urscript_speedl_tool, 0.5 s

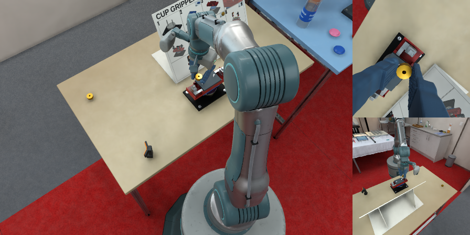R 73 849 600, -1 100 0, -86 -1 52, 24. Base. Camera 991, 0 89 45, 100 0 0

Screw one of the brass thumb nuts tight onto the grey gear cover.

speedl(in_tool([-0.021, -0.022, 0.030, -0.01, 0.01, -0.06]), a=5)
rq_move(254)
set_base([0.000, 0.000, 0.000])
